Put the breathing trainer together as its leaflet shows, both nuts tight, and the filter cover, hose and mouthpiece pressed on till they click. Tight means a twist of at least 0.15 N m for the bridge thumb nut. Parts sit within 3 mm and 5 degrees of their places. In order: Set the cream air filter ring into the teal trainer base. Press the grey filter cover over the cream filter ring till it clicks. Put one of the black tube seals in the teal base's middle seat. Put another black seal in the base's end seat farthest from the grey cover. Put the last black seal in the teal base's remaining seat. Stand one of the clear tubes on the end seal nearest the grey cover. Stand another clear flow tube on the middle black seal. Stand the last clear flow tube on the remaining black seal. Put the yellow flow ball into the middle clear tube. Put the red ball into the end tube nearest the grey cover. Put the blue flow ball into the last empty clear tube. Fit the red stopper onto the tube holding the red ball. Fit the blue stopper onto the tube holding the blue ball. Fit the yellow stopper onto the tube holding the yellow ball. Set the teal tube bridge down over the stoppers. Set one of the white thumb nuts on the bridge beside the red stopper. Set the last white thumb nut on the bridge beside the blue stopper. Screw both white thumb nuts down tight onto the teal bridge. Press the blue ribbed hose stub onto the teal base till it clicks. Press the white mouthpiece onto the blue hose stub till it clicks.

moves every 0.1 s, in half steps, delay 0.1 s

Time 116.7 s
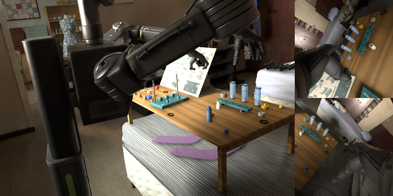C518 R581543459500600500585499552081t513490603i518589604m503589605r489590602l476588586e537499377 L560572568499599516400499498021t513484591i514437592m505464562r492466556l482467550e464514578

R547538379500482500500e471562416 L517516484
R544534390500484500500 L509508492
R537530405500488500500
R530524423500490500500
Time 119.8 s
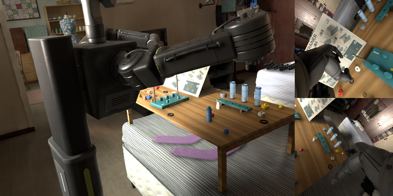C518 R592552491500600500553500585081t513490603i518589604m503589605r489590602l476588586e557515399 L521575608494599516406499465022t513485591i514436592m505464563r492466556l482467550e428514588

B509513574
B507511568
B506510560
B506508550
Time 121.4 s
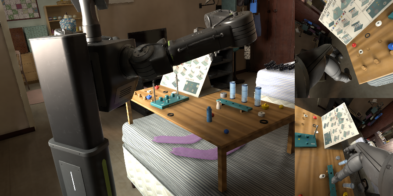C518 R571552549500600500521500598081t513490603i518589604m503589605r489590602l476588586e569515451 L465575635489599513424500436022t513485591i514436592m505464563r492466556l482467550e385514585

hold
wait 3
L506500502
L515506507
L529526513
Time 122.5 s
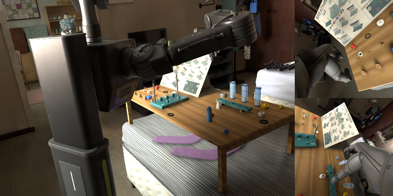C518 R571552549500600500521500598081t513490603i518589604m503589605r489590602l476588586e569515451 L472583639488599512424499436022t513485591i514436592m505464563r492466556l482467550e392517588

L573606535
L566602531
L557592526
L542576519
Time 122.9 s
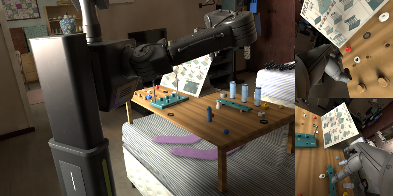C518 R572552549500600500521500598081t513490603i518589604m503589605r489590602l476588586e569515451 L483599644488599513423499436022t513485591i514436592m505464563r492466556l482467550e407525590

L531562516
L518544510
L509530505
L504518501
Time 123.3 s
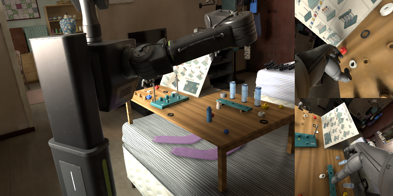C518 R572552549500600500521500598081t513490603i518589604m503589605r489590602l476588586e569515451 L489609647489598513423499436022t513485591i514436592m505464563r492466556l482467550e416534590

hold
hold
hold
hold
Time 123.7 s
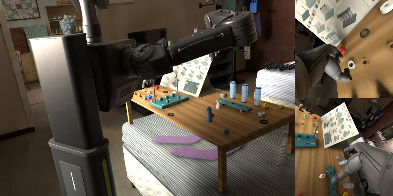C518 R572552549500600500521500598081t513490603i518589604m503589605r489590602l476588586e569515451 L489610647489598514423500436022t513485591i514436592m505464563r492466556l482467550e418536590

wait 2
L497500497
L497504497
L497510497
L499512498
L499514498
L499514498
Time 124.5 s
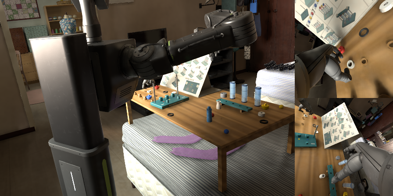C518 R572552549500600500521500598081t513490603i518589604m503589605r489590602l476588586e569515451 L489612647489598513423500436022t513485591i514436592m505464563r492466556l482467550e418537590

L499514498
L497514497
L497514497
L496514499
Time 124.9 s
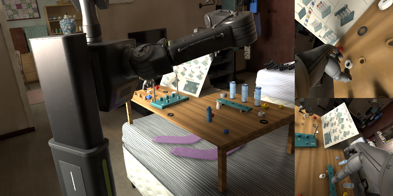C518 R572552549500600500521500598081t513490603i518589604m503589605r489590602l476588586e569515451 L489614647489598513423500436022t513485591i514436592m505464563r492466556l482467550e419538590

L498514499
L498514499
L499514498
L497514497
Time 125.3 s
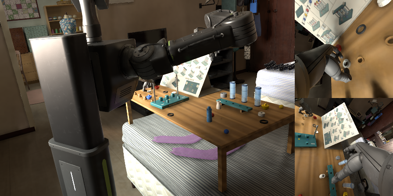C518 R572552549500600500521500598081t513490603i518589604m503589605r489590602l476588586e569515451 L489616647489598513423500436022t513485591i514436592m505464563r492466556l482467550e419540589

L497514497
L499514498e511510497
L499514498e515510498
L499498498e502504499
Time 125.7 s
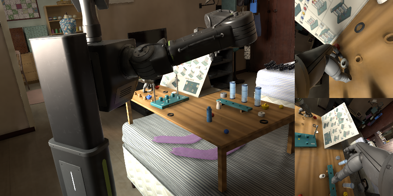C518 R572552549500600500521500598081t513490603i518589604m503589605r489590602l476588586e569515451 L489618647489598514423500436022t513485591i514436591m505464563r492466556l482467550e420541589

hold
Li500500501
hold
L497498497
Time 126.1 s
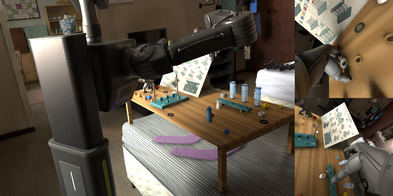C518 R572552549500600500521500598081t513490603i518589604m503589605r489590602l476588586e569515451 L489618647489598514423500436022t513485591i514437591m505464563r492466556l482467550e420541589

Li499499501
Lt500497500i500503501
Lt501495500i501505500
Lt501495500i501505500
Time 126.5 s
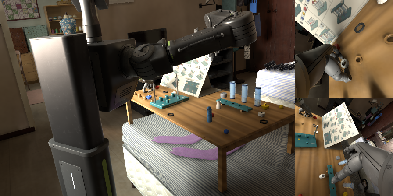C518 R572552549500600500521500598081t513490603i518589604m503589605r489590602l476588586e569515451 L489618647489598514423500436021t513484591i513437592m505464563r492466556l482467550e420541589

Li501505500
Li500505500
Lt500498500i500505500
Lt499501499i500501499
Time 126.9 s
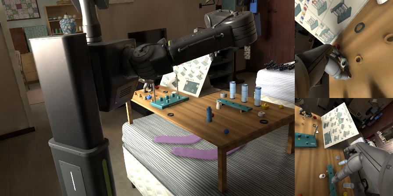C518 R572552549500600500521500598081t513490603i518589604m503589605r489590602l476588586e569515451 L489618647489598514423500436014t514480591i514443592m505464563r492466556l482467550e420541589

Lt500498498i501503498m500500498r500500499l500500499
Lt500495498i501505498m500500497r500500497l500500498
Lt500496499l501500498
Lm500500497r500500497l501500498
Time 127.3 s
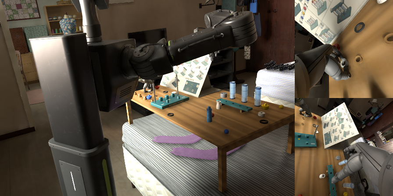C518 R572552549500600500521500598081t513490603i518589604m503589605r489590602l476588586e569515451 L489618647489598514423500436013t514479590i515444591m505464561r492466554l482467549e420541589

Lt500498500i500503500l501500498
Li500503499m501500497r500500498l500500498
Lr500499498
Lm500499499l500499499
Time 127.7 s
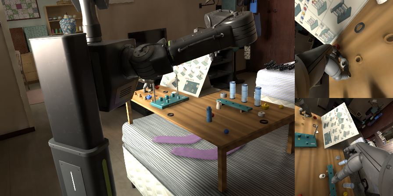C518 R572552549500600500521500598081t513490603i518589604m503589605r489590602l476588586e569515451 L489618647489598514423500436012t514479591i514444592m505464557r492466551l482467546e420541589

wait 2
L497490497
L497480495
L503464489500502500500
L514452475
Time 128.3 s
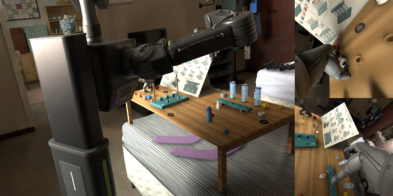C518 R572552549500600500521500598081t513490603i518589604m503589605r489590602l476588586e569515451 L489618647489598514423500436013t514479591i514444591m505463556r492465550l482466545e419541589

L532446449
L552448426500502500500
L567454403498504499500m500500499e528458496
L577460392t501497498i501505498r500499499l500500499
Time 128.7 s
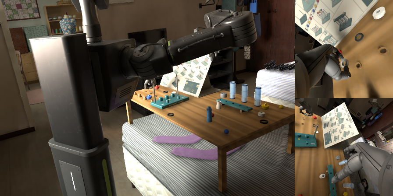C518 R571552549500600500521500598081t513490603i518589604m503589605r489590602l476588586e569515451 L492611643489598514422500437013t514479591i514444591m505463556r492465550l482466545e418535590

L580464382500504500500t501496498m500500498r500499498
L577468377500504500500t500495498i501506498m500500498l500499498
L567468370500504500500i501507498m500500498r499499498
L555468366498504499500e540472487
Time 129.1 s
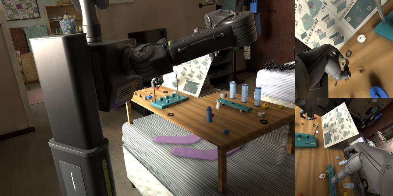C518 R572552549500600500521500598081t513490603i518589604m503589605r489590602l476588586e569515451 L505604624489598514421500439012t515478590i515444591m505463554r492465549l482466544e424530589

L542468360498506499500t500495498i501507497e538468486
L528468358
L517470355500506500500
L509474354
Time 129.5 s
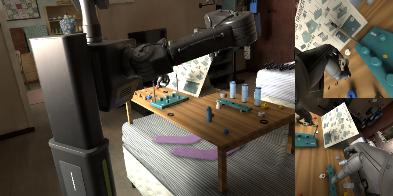C518 R572552549500600500521500598081t513490603i518589604m503589605r489590602l476588586e569515451 L513600603490599514420500441012t515478590i514445592m505463553r491464547l482465543e429525587

L505486361500504500500e534482485
L501500373
L500524396498504501500
L500542425
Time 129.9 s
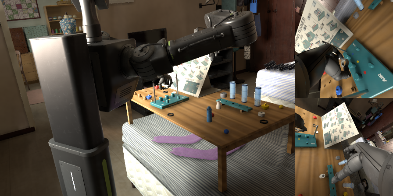C518 R572552549500600500521500598081t513490603i518589604m503589605r489590602l476588586e569515451 L515597582491598515418501442012t515478590i514445592m505463553r491464547l482465543e434522585

L497550453
L497548474
L497536489e508542500
L497524495e501540502
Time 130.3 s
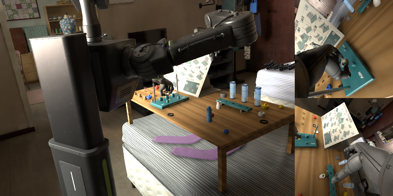C518 R572552549500600500521500598081t513490603i518589604m503589605r489590602l476588586e569515451 L515604572490599514418500443012t515478590i514445592m505463553r491464547l482465543e438526583

Le497532503
hold
hold
L498500499
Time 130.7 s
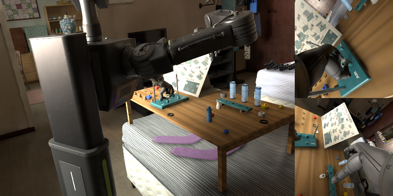C518 R572552549500600500521500598081t513490603i518589604m503589605r489590602l476588586e569515451 L515607571490599514418499443012t515478590i514445592m505463553r491464547l482465543e438531584

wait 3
L498500501
L499504502
L499508502
L499512502
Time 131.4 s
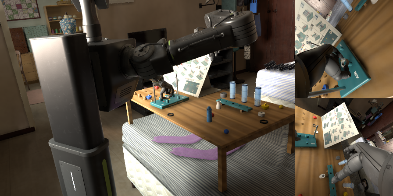C518 R572552549500600500521500598081t513490603i518589604m503589605r489590602l476588586e569515451 L515607572490599514418500443012t515478590i514445592m505463553r491464547l482465543e438532584

L498512499
L498512499
L498512499
L498512499
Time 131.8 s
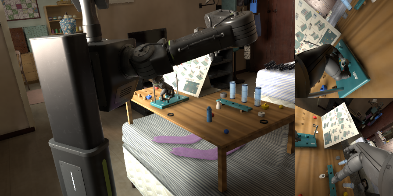C518 R572552549500600500521500598081t513490603i518589604m503589605r489590602l476588586e569515451 L515609572490599514418499443012t515478590i514445592m505463553r491464547l482465543e438533584

L498512499
L498512499
L498512499
L496514499
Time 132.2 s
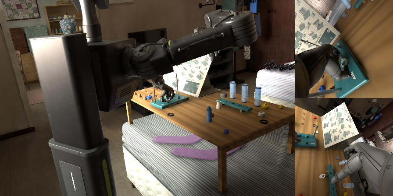C518 R572552549500600500521500598081t513490603i518589604m503589605r489590602l476588586e569515451 L515611572490599514418500443012t515478590i514445592m505463553r491464547l482465543e439535584

L496514499
L498514499
L498510499
hold
